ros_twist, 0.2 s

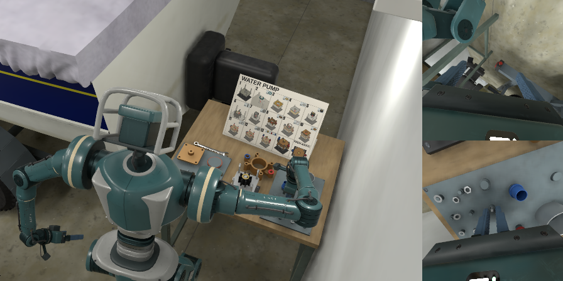R 381 -491 835, 0 0 -100, 99 -15 0, 15. L 82 390 557, 61 -46 -64, 18 87 -46, 110. Base. Camera -761 -391 2283, 67 15 -72, 27 -96 6

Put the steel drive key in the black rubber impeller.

right_twist: {linear: {x: 0.000, y: 0.000, z: 0.000}, angular: {x: 0.00, y: 0.00, z: 0.00}}
right_gripper: {position: 0.000}
left_twist: {linear: {x: 0.000, y: 0.000, z: 0.000}, angular: {x: 0.00, y: 0.00, z: 0.00}}
left_gripper: {position: 0.110}
cmd_vel: {linear: {x: 0.000, y: 0.000}, angular: {z: 0.00}}
